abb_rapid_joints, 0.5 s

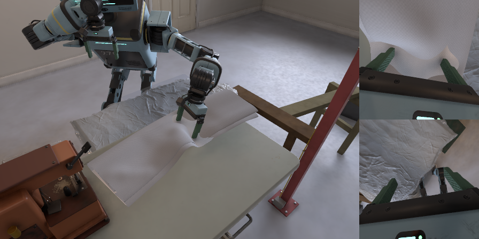R joints 143 -1 -64 88 -76 115 -85, 428 56 404, 0 0 -100, 0 -100 0, 110. L joints 116 55 -59 67 86 -93 -42, 650 450 229, 18 -22 -96, -79 -62 0, 109. Torso joints 199. Camera 1350 509 875, -75 -9 -66, -12 99 0
T_ROB_R: MoveAbsJ [142.5,-0.9,-64.3,88.1,-76.3,115.2,-84.9], vmax, fine, tool0;
T_ROB_R: g_MoveTo 110.0;
T_ROB_L: MoveAbsJ [116.3,54.7,-58.8,66.7,86.0,-93.3,-42.3], vmax, fine, tool0;
T_ROB_L: g_MoveTo 109.2;
Set_torso [198.9];

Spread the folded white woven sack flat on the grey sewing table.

T_ROB_R: MoveAbsJ [142.6,-0.8,-64.2,88.2,-76.3,115.2,-84.9], vmax, fine, tool0;
T_ROB_L: MoveAbsJ [118.9,54.2,-59.7,72.3,85.8,-99.6,-39.6], vmax, fine, tool0;
T_ROB_L: g_MoveTo 104.5;
